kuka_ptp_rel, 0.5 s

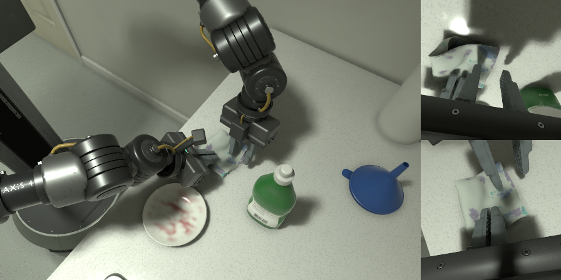R joints 76 -3 -84 59 -42 -6 -106, 642 179 18, 27 67 -69, 93 -37 0, 4. L joints 101 16 -127 54 -53 37 42, 696 217 35, 6 -26 -96, 99 -9 8, 30. Torso joints 739. Camera 824 -94 651, -29 42 -86, 82 57 1

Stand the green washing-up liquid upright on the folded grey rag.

R: PTP_REL {A1 0.01, A2 -0.05, A3 -0.01, A4 0.01, A5 -0.01, A6 -0.06, A7 0.03}
R: GRIP(6.9)
L: PTP_REL {A1 2.56, A2 -1.36, A3 -2.13, A4 -3.90, A5 -2.01, A6 5.10, A7 -2.23}
L: GRIP(21.8)
